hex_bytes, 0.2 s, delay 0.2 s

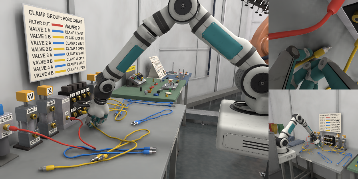R -192 374 916, -30 88 37, 57 -15 81, 23, tips 0 -16 147, -20 7 93, 16 21 146, -9 13 147, 12 4 124. Base. Camera 393, 0 22 98, 100 -1 0

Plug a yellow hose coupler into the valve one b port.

7F7801805800800800DA88008027F0800800800800800800800800800800800800800800800
